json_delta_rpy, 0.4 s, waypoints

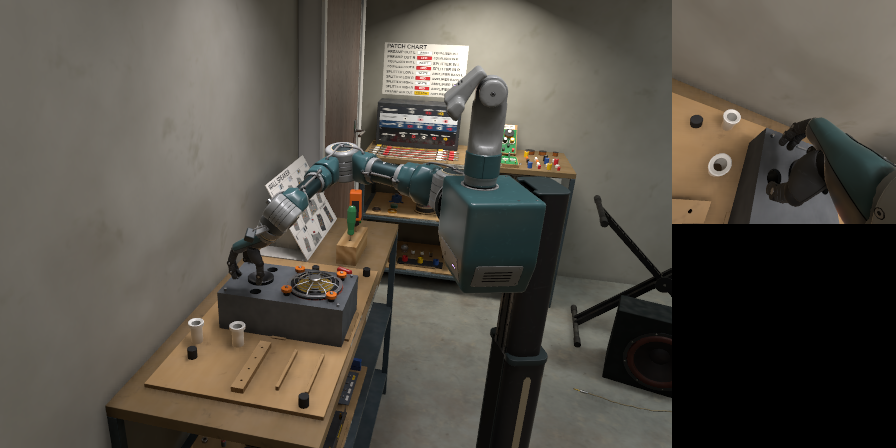R 576 -181 173, 0 -1 -100, 82 -58 0, 57, tips 15 11 124, 24 82 125, 6 83 125, -10 40 66, -21 39 59. Base. Camera 469 1099 836, -9 -92 -37, -100 8 2

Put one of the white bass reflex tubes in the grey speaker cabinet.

{"arm": {"position": {"x": 21.9, "y": 58.9, "z": -23.7}, "rotation": {"roll": 0.7, "pitch": -0.3, "yaw": 23.0}, "thumb": {"thumb_x": 0.0, "thumb_y": 1.0, "thumb_z": 0.0}, "index": {"index_x": 0.0, "index_y": 0.2, "index_z": 0.0}, "middle": {"middle_x": -0.1, "middle_y": 0.1, "middle_z": -0.1}, "ring": {"ring_x": -0.1, "ring_y": 0.1, "ring_z": -0.6}, "little": {"little_x": -0.4, "little_y": -0.1, "little_z": 0.1}}, "base": {"forward": 0.0, "left": 0.1, "turn_left": 0.0}}
